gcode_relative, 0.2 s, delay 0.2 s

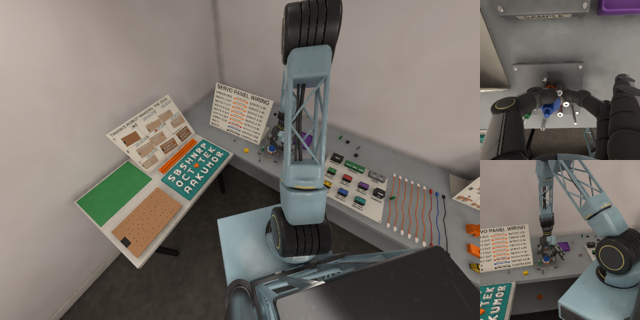R 591 -208 51, 1 0 -100, -79 -62 0, 7, tips 0 -16 157, 30 107 171, 0 14 161, -30 99 175. Base. Camera 9 186 872, 54 -13 -83, -24 -97 0

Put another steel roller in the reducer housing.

G91 G1 X0.0 Y0.0 Z0.0 A0.0 B0.0 C0.0 S19.7
M100 (thumb) 0.0 -0.9 0.0
